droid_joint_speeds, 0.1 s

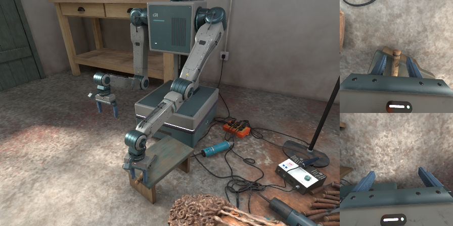R joints 6 0 109 0 -115 0, 469 -240 293, 0 0 -100, 0 -100 0, 110. L joints 42 -8 36 -6 -76 13, 711 144 179, 4 0 -100, 12 -99 0, 50. Torso joints 271. Camera 1215 580 895, -76 -41 -50, -47 88 -1

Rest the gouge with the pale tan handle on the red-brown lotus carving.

[0.00, 0.00, 0.00, 0.00, 0.00, 0.00, 0.00, 0.01, 0.00, -0.01, 0.00, -0.03, 0.00, 0.91, 0.000]
